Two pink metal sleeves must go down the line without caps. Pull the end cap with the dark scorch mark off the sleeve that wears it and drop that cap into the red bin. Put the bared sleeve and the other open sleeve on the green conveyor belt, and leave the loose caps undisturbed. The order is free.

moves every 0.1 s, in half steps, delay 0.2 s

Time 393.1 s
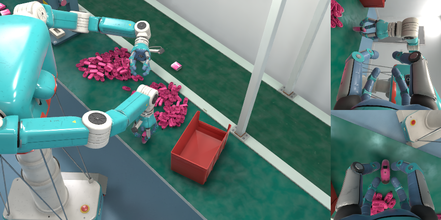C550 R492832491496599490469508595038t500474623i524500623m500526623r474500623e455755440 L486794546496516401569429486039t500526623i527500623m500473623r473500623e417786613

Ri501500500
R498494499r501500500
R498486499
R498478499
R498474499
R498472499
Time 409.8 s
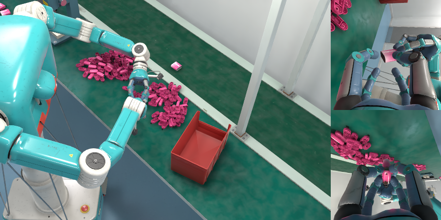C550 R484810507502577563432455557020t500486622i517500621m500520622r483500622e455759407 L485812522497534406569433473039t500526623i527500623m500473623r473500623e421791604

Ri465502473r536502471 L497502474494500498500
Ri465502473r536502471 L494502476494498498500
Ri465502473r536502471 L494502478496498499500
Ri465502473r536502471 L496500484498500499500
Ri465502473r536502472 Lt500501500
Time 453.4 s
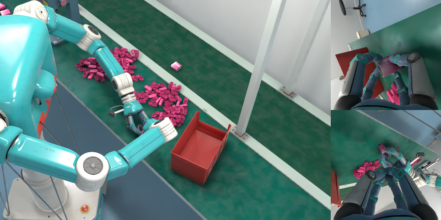C550 R496809479474578557466437570000t500495624i507500625m500504622r493500624e455756402 L489834498537560429420560508022t500519620i518500621m500483620r484500622e427794595

Rt500518488i475500482m500480486r524500483
Rt500519488i474500481m500479485r525500482
Rt500519487i473500480m500478484r526500481
Rt500520486i472500478m500477482r527500479
Rt500521485i471500477m500476481r528500478
Ri470500476m500475480r529500477
R498498501t500522484i469500475m500474479r530500476
Rt500523483i468500474m500473478r531500475
Rt500524482i467500472m500472477r532500473
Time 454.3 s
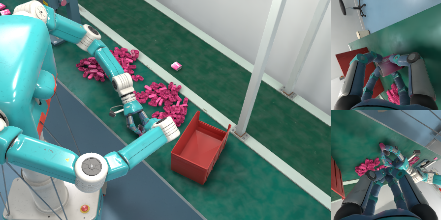C550 R498804475474578557466437570000t500496624i507500624m500504622r493500624e455753400 L489834498538560429420560508022t500519620i518500621m500483620r484500622e427794595

Ri466500471m500471476r532500472
Rt500525481i466500470m500471475r533500471
Rt500526480i465500469m500470474r534500470 L499498504
Rt500526479i464500467m500469472r535500468 L499480504
Rt500527478i463500466m500468471r535500467 L501464504499498504500e503496505
R498496499t500528478i463500465m500468470r536500466 L499458504495496509500t500483491i470500481m500526483r531500477
Rt500528476i462500463m500467468r537500464 L496464507491492516500t500486493i474500484m500523486r527500481
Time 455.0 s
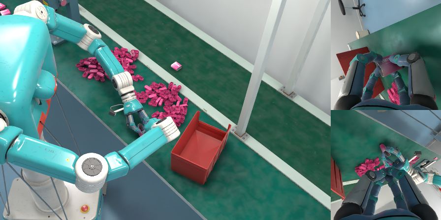C550 R498804476474578557466437570000t500496624i506500624m500504622r494500624e455754400 L489831499537561430420559508022t500519620i518500621m500483620r484500622e427794595

Rt500529476i462500462m500466467r537500463 L499466510488488522500
Rt500529475i461500461m500466466r538500462 L499472512486484527500
Rt500530474i460500459m500465464r538500460 L496476514484484529500
L496478514484484529500
L498480514483484531500
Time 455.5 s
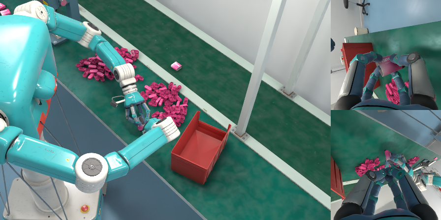C550 R498804476474578557466437570000t500496624i506500624m500504621r494500623e455754400 L489823501533560427410542494023t500519620i518500621m500483620r484500622e427792598

L499480512483486531500
L498480514484486529500
L496480514484484529500
L497482512486484529500
L497484512486486529500
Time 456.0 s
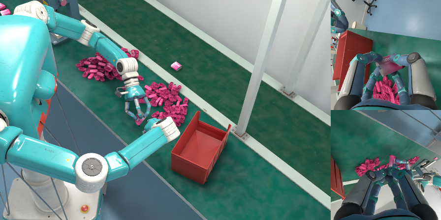C550 R498804476474578557466437570000t500496624i506500624m500504621r494500623e455754400 L488818505527557422404513476023t500519620i518500621m500483620r484500622e425792600

L499484512485486531500
L497486512487486532500
L497488510487486532500
L495490509487486532500e490508499
L495490509487486532500
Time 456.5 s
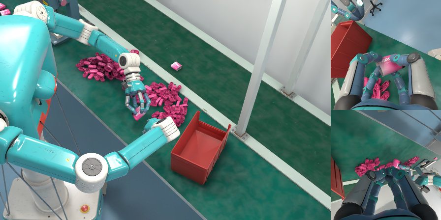C550 R498804476474578557466437570000t500496624i506500624m500504621r494500623e455754400 L488815508522554418409480463023t500519620i518500621m500483620r484500622e424792602

L498490508487486532500
L498492508488486530500
L496494507489488532500
L496494507489488534500
L498494508489488532500
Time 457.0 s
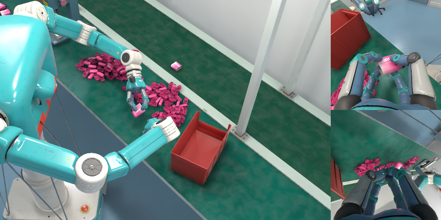C550 R498804476474578557466437570000t500496624i506500624m500504621r494500623e455754400 L487813510517549415426450456023t500519620i518500621m500483620r484500622e422793602

L498496508489488532500
R496496501501496496500 L497496505491488533500
R492494506503492490500 L497496505491490533500
R489492509503488482500 L497496505491490535500
R487490511504484476500 L497496505491490535500
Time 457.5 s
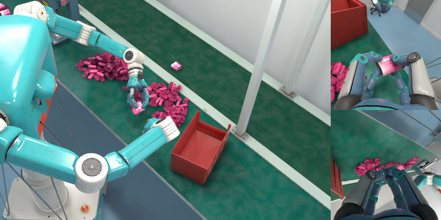C550 R497804476475578557464437569000t500496624i506500624m500504621r494500623e455754400 L486813512511545412451425455023t500519620i518500621m500483620r484500622e421793602

R484490514507480475500 L497496503491490533500
R483490516507478473500 L497498503493490533500
R485490517508478471500 L497498503493490535500
R486490515508478471500e497494487 L497498503493490535500
R483490516505478472500e497494489 L496498501493490535500
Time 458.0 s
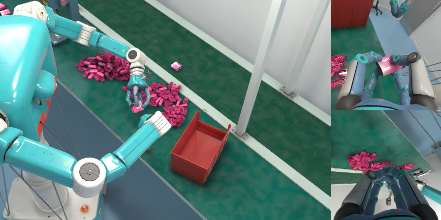C550 R494802480483580558439445557000t500496624i506500624m500504621r494500623e454754396 L486813513506541409483411459023t500519620i518500621m500483620r484500622e422793601

R481488516505478472500e498498491 L496498501494492536500
R483490516507478473500 L496498501495492534500
R484490514508478471500 L498498501495492534500
R483490516508478471500 L498500501494492536500
R483490516508478471500 L496500499494492536500
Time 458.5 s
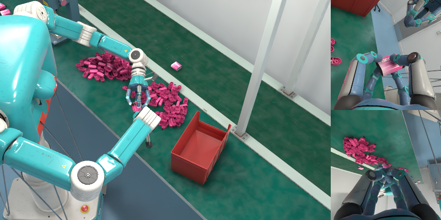C550 R490800484491579560416462538000t500496624i506500624m500504621r494500623e453754393 L485813513501536407517408464023t500519620i518500621m500483620r484500622e422793601

R484490514507478473500 L496500499494492536500
R484490514505478472500 L498498499494492536500
R484492514505478472500 L498498501497494534500
R484492514507480475500 L496498501497494532500
R486492513506484479500 L498498501497494528500
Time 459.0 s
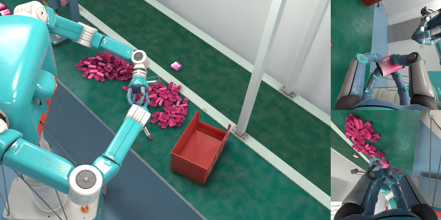C550 R486799488499577564403485517000t500496624i506500624m500504621r494500623e452755391 L485814513496531405550418472023t500519620i518500621m500483620r484500622e423793600

R489492509505486483500 L498498501496496522500
R492494506503490488500 L498498499496498514500
L498498499498498506500
hold
hold
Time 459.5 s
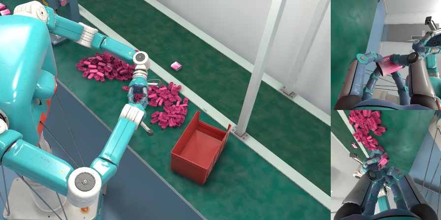C550 R483798491503574568400500504000t500496624i506500624m500504621r494500623e451757390 L485814513494527404567430476023t500519620i518500621m500483620r484500622e424793599

hold
hold
hold
R498494499
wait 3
Rt500523482i467500471m500471475r531500474
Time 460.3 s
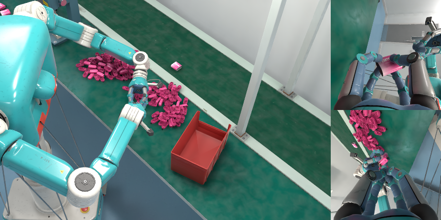C550 R483797491503573568400500504000t500496624i506500624m500504621r494500623e451757390 L484814514494527404567430476023t500519620i518500621m500483620r484500622e424794599

Rt500508494i492500495m500487491r506500497
Rt500476506i533500507m500526508r465500507
Rt500445504i579500493m500554506r426500496
Rt500437500i581500487m500560504r417500485
Rt500454494m500546497
Rt500478494i526500485m500529493r473500485 Lt500485492i474501484m499523486r527501482
Rt500491497i512500491r490500493
Rr493500494
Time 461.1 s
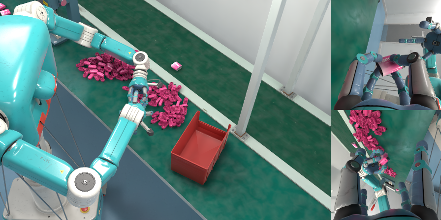C550 R483797491503573568400500504108t500436626i581500620m500557628r417500619e451757390 L484814514494527404567430476023t500519620i518500621m500483620r484500622e424794599

hold
R498502508t500509500i506500495m500493500
R499514520498500499500t500512500m500488500
R497526532t500511500m500489500
R500532539498500499500t500509499i503500497m500490499
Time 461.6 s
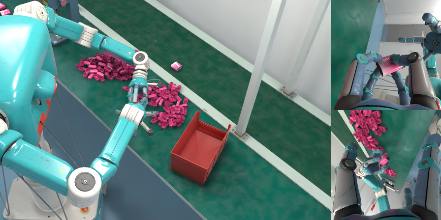C550 R483798492503573568400500504126t500429624i591500613m500570623r404500609e451757390 L484814513494527404567430476023t500519620i518500621m500483620r484500622e424794599

R498532537498500501500t500507499m500489499
R498524531m500489500 Li474501484m499523486r527501482
R499516520498500499500t500505500m500488500e506500522 Li474501484m499523486r527501482
Rt500507500m500487497 Li474501484m499523486r527501482
R498496501t500508500m500488494 Li474501484m499523486r527501482
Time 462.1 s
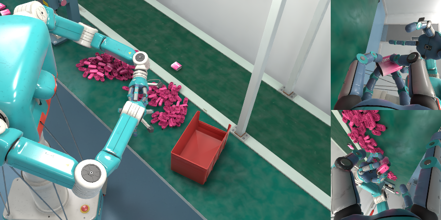C550 R483806501502575566400500503094t500444623i594500611m500552623r404500608e453761400 L484814514494527404567430476023t500519620i518500621m500483620r484500622e424794599

Rt500508500m500488491 Li474501484m499523486r527501482
Rt500508499m500488491 Li474501484m499523486r527501482
Rt500507497m500488493 Li474501484m499523486r527501482
Rt500509494m500496497 Li474501484m499523486r527501482
Rt500511491m500497499 Li474501484m499523486r527501482
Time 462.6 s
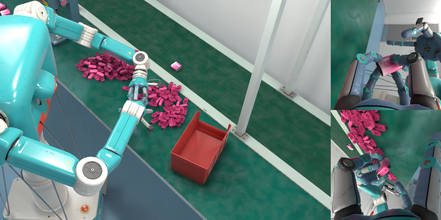C550 R483807502502575566400500503065t500455623i593500611m500533615r404500608e454760401 L484814514494527404567430476023t500519620i518500621m500483620r484500622e424794599

Rt500512491m500497500 Li474501484m499523486r527501482
Rt500510494 Li474501484m499523486r527501482
Rt500506498m500499499 Li474501484m499523486r527501482
Rt500500502i502500498m500491496r501500502 Li474501484m499523486r527501482
Rt500494502i503500497m500499500r500500501 Li474501484m499523486r527501482
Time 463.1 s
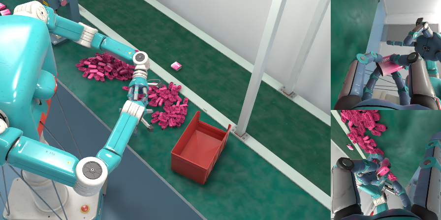C550 R483807502502575566400500503043t500470613i593500611m500527612r404500608e454760401 L484814514494527404567430476023t500519620i518500621m500483620r484500622e424794599

Rt500499499 Li474502484m499523486r527501482
R499498502t500504498 Li474502484m499523486r527502482
R500504508 Li474502484m499523486r527502482
R498512514r499500499 Li474502484m499523486r527502482
R498516516r498500498 Li474502484m499523486r527502482
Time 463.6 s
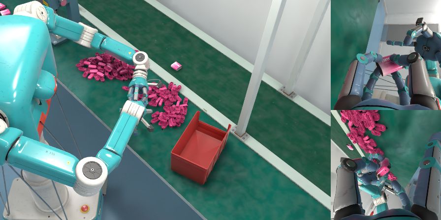C550 R483807502502575566400500503040t500470613i593500612m500523611r404500609e454760401 L484814514494527404567430476023t500519620i518500621m500483620r484500622e424794599

R500516515 Li474502484m499523486r527502482
R500516516 Li474502484m499523486r527502482
R500514516 Li474502484m499523486r527502482
R499508510 Li474502484m499523486r527502482
Li474502484m499523486r527502482
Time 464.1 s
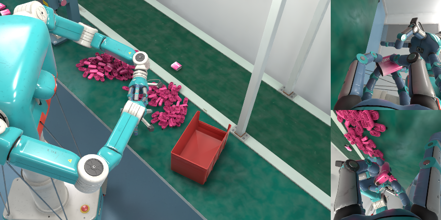C550 R484812506502575566400500503036t500475612i593500612m500524611r405500610e454763405 L484814514494527404567430476023t500519620i518500621m500483620r484500622e424794599

Li474502484m499523486r527502482
Li474502484m499523486r527502482
Rt500503500m500496500 Li474502484m499523486r527502482
Rt500505500m500495500 Li474502484m499523486r527502482
Rm500495500 Li474502484m499523486r527502482
Rt500504500m500495500 Li474502484m499523486r527502482
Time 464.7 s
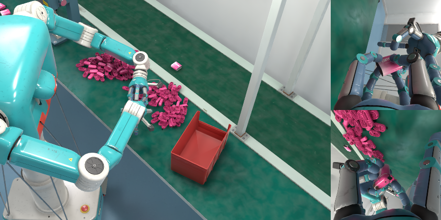C550 R484814507502575566400500503033t500476612i593500612m500523611r405500610e453764407 L484814514494527404567430476023t500519620i518500621m500483620r484500622e424794599

Rt500504500m500495500 Li474502484m499523486r527502482
Rm500495500 Li474502484m499523486r527502482
Rt500504500m500495500 Li474502484m499523486r527502482
Rt500504500m500494500 Li474502484m499523486r527502482
Rt500505499m500500499 Li474502484m499523486r527502482
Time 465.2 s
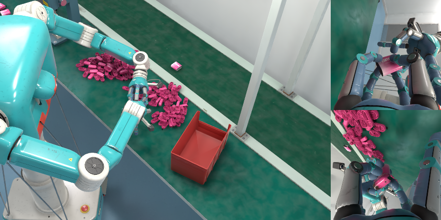C550 R484814507502575566400500503020t500483612i593500612m500516612r405500610e454764407 L484814514494527404567430476023t500519620i518500621m500483620r484500622e424794599

Rt500505499 Li474502484m499523486r527502482
Rt500502498m500494496r499500499 Li474502484m499523486r527502482
Rt500508493i501500499m500482488r501500500 Li474502484m499523486r527502482
Rt500513488i499500501m500474479r503500503 Li474502484m499523486r527502482
Rt500516486i496500503m500473475r505500504 Lt500483491i472502482m499525484r529502480
Rt500515487i495500503m500474477r505500504 Lt500485492i474502484m499523486r527502482
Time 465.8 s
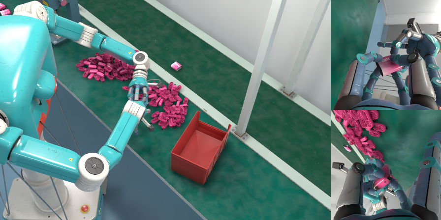C550 R484814507502575566400500503013t500487611i592500612m500514611r407500611e454764407 L485814514494527404567430476023t500519620i518500621m500483620r484500622e424794599

Rt500512490i494500504m500479483r506500504 Li474502484m499523486r527502482
Rt500508494i494500504m500484489r506500504 Lt500483491i472502482m499525484r529502480
Rt500510492i494500503m500482486 Lt500481489i469502479m499528481r532502476
Rt500512490i494500503m500479483r504500503 Lt500478487i466502475m499531477r535502472
Rt500514488i495500503m500476479r504500502 Lt500481489i470502480m499527482r531501478
Rt500516486i494500503m500474476r502500501 Lt500493496i487501494m500512494r513501493
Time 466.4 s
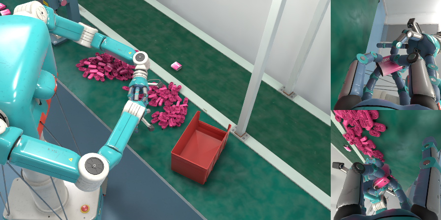C550 R484814507502575566400500503013t500487611i584500618m500513612r415500618e453764407 L485814514494527404567430476023t500519620i518500621m500483620r484500622e424793599

Rt500517485m500473475 Lt500501500i501500500m500499500r499500500
Ri497500501r502500501 Lt500502500i502500500m500498500r498500500
Ri498500501 Lt500503500i503500500m500497500r497500500
Lt500504500i503500500m500497500r497500500
Lm500497500r497500500
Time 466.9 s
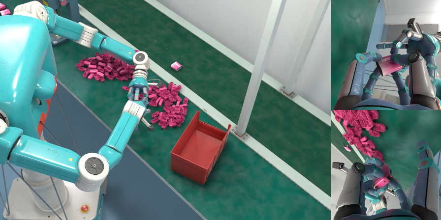C550 R484814507502575566400500503013t500487611i576500622m500513612r419500619e453764407 L485814514494527404567430476026t500521620i520500622m500481621r482500623e424793599

Rt500516486m500475476r502500501 Lt500502500i502500500
Rt500512489i498500501m500479482r502500501
Rt500509493i497500501m500484488r503500501
Rt500508494i498500500m500486490
Ri500500499
Ri502500499r502500501 Li500500499
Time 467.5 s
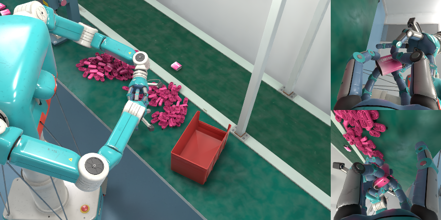C550 R484814507502575566400500503013t500487611i574500623m500513612r422500621e454764407 L484814514494527404567430476034t500525620i524500622m500478621r478500623e424794599

hold
Li499500500
L499498498
Lt500499500
L499498496
L497498495
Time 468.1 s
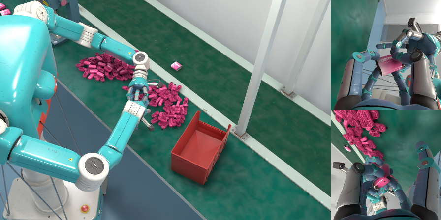C550 R484814507502575566400500503013t500487611i575500622m500513612r425500622e454764407 L484814513494527404567430476034t500525620i524500622m500477621r478500623e424794599

hold
hold
hold
Lt500506503i498500502m500500503r504500501
hold
Li497500501m500501502r504500500
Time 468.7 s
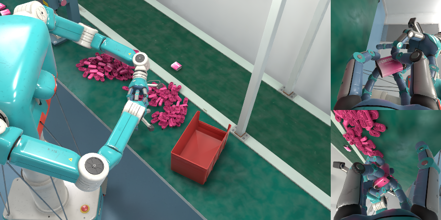C550 R484814507502575566400500503013t500487611i575500622m500513612r425500623e453764407 L484814513494527404567430476034t500525620i524500622m500477621r478500623e424794599

Lm500505500r506500500
Li500500499m500506500r506500500
Lm500506500
Lm500506500r501500500
Lm500506500r500500499
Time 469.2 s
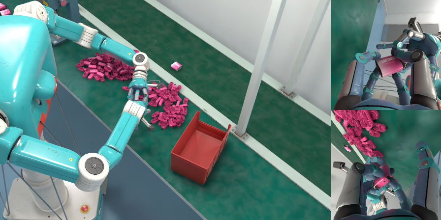C550 R484814507502575566400500503013t500487611i575500622m500513612r425500623e453764407 L484814513494527404567430476036t500531623i523500623m500481624r484500624e424794599

Lm500506499
Lt500489496i486500494m500515492r517500491
Lt500478490i471500483m500529479r531500479
L500496500t500470483i460500470m500537465r540500465
Lt500474485i462500472m500535468r537500467
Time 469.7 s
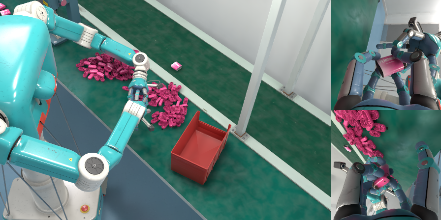C550 R484814507502575566400500503013t500487611i575500622m500513612r425500623e454764407 L484814513494527404567430476029t500529623i523500623m500486624r486500623e424794599

R496496499t500509492i501500500m500485489r499500499 L501498502m500534470
R497490495t500512490m500483486 L500502506t500475486i470500478m500526477r534500469
R500488494m500482486 L497502503t500478488i483500487m500521482r529500475
Rt500511492m500481485 Lt500484493i490500494m500515489r523500483
Rt500511492m500480484 Lt500482491i487500491m500517486r526500480
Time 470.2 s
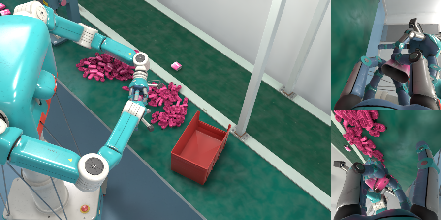C550 R484813507502575566400500503011t500488610i576500622m500512611r425500622e453764406 L485815513494527404567430476011t500523620i506500615m500498616r493500619e424794599

Rt500508496m500486490 L498498501t500490496i480500486m500524481r532500474
Rt500510494m500484487 Lt500491496i477500483m500526477r534500471
Rt500499505i520500487m500501505r479500487 Lt500491495i476500482m500527476r535500469
Rt500500504m500500504 Lt500510508i506500506m500496505r501500502
Rt500501503i517500488 Lt500509508i506500506
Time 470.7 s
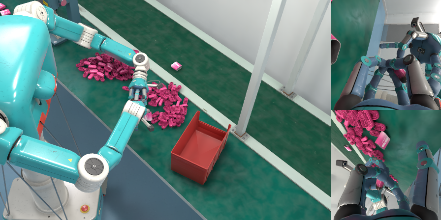C550 R484813507502575566400500503000t500494607i576500622m500503607r424500621e454764406 L484815513494527404567430476000t500507615i507500617m500498618r494500621e423794599

Rt500504501 Li504500505m500498504r503500501
Rt500505496i502500499m500492494r499500499 Lt500500503i499500502m500501502r506500499
Rt500512489i496500503m500482483r502500502 Lt500496501i497500501
Rt500517483m500474472r505500504 Lt500495500i496500500m500503500
Rt500517483i493500506m500475472r505500504 Lt500494500i495500500
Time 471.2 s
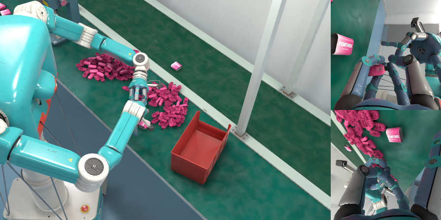C550 R484813507502575566400500503000t500495611i596500609m500504611r405500609e454764406 L484815513494527404567430476007t500515623i511500623m500495624r491500625e423794599

Rt500516484i496500503r505500504 Lt500494500i494500500
Ri497500502m500476473r505500504 Lt500495500i494500500
Rr505500504 Lt500494500i493500499
Ri497500502r506500504 Lt500490495i484500491m500515491r518500490
Ri496500502r503500502 Lt500479485i468500475m500530476r533500475
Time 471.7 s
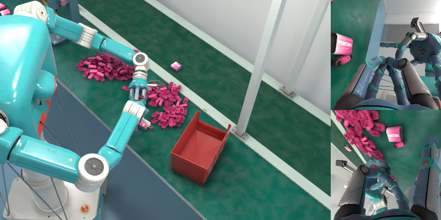C550 R484813507502575566400500503000t500496610i586500617m500503610r411500615e454764406 L484815513494527404567430476000t500508624i509500625m500495625r491500626e423794599

R498488493t500514486i498500501m500478476 L500492506t500482487i471500477m500527478r530500477
R498472479t500505493i504500497m500489488r495500496 L504484524502502499500t500500496i491500491m500507492r510500491
R498460462499502498500t500497499i510500493m500502498r490500493 L506482531508508494500t500523501i518500498m500479499r482500498
R498454446496508493500t500484502i511500492m500518501r490500492 L507486521514516487500t500527501i530500499m500471500r471500499
R497460435492512485500t500484502i509500493m500519502r492500493 L507492506519520484500t500506502i505500501m500492502r495500501
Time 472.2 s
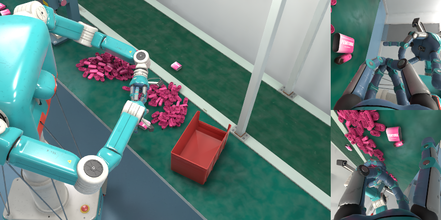C550 R484810503503575566400500504000t500495610i585500617m500503609r413500616e453762404 L485814517493528404566430474000t500507622i508500623m500495622r493500624e424793600

R494472432489518480500r496500496 L506492500522522481500t500501500i505500501m500494501r495500501
R493484436487520478500 L505494497522522481500t500505499i505500500m500493500r494500499
R494488438485520477500 L505494497522524481500t500518499i518500499m500481499r482500499
R493492440485522477500i501500499 L505494497522524481500t500525500i525500500m500474500r475500500
R493492440486522475500 L505494495522522481500t500522500i524500500m500476500r476500500
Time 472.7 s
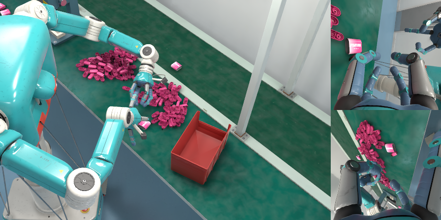C550 R483802487522578558402515516029t500479611i595500609m500521611r405500609e451754388 L487813518482545413549427452031t500523624i522500623m500478623r478500624e433785600

R495492441486522475500r500500501 L503496495522522481500
R495490441486522475500 L504494493522524481500
R495492443487520478500 L504494493522524481500
R496492447487518478500 L504496493522522481500
R496494453489518480500 L503496490522522481500
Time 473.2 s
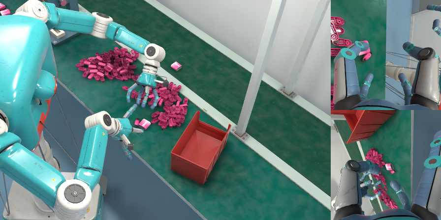C550 R483801469552576538415542532030t500478611i596500608m500522611r404500608e445754378 L488813517474568431520434428088t500551623i551500624m500449623r449500623e442777596

R495494464492514485500 L503494490522524481500
R496494476494508492500r500500499 L504494493522524481500
R499496489497504497500 L504496493522522481500
Rr499500499 L502496492522522481500
L502496492522524481500
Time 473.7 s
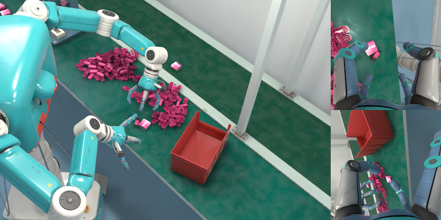C550 R482800458566571525426555538030t500478611i596500608m500522611r405500609e442755373 L490813516475585453492450414089t500551623i551500623m500449623r449500623e449770591

R498496501 L503496490522524481500
L502496492522522481500
L502496492522522479500e515486475
L502496492522524479500
L502498492522524481500
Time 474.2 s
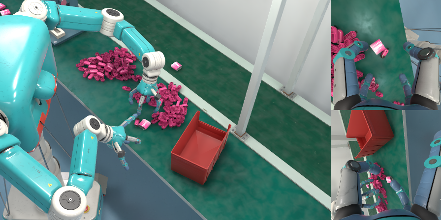C550 R482800458566571525426555538030t500478611i596500608m500522611r403500608e442755374 L491814514484596476466472410089t500551623i551500623m500449623r449500623e455764585

L502496492521522483500
L502496494516518486500
L502496494513514489500
L499496496508508492500
hold
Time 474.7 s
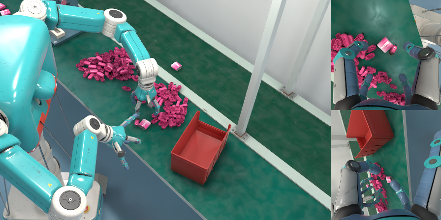C550 R482800458566571525426555538030t500478611i596500608m500522611r404500608e442755374 L492814513497600497445496416089t500551623i551500623m500449623r449500623e459760578

hold
L499496502500500500500
hold
Lt500501500i502500500m500499500r498500500
Lt500506501i512500500m500494501r488500500
Lt500514501i523500497m500487501r476500497
Lt500517500i531500493m500482500r468500493
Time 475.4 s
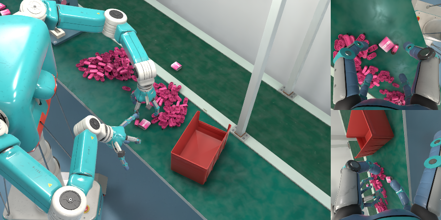C550 R482800459566571525426555538030t500478611i596500608m500522611r404500608e442755374 L492814512499600499443499418089t500551623i552500623m500449623r448500623e459759577

Lt500515499i528500490m500484499r471500490
Lt500509499i520500490r481500491
Li512500492r489500492
Li508500494r494500495
Li506500496
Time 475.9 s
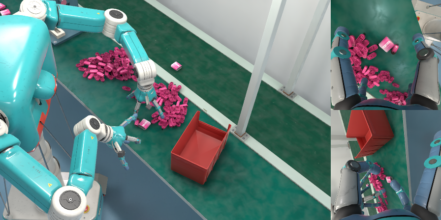C550 R482800459566571525426555538030t500478611i596500608m500522611r404500608e442755374 L493814512499600499443499418126t500572623i587500615m500428623r411500615e459759577

Lt500492500i504500497m500508500r495500496
Lt500488500m500512500
Lt500489500m500511500
Lt500491499m500510499
Lt500493500m500511500
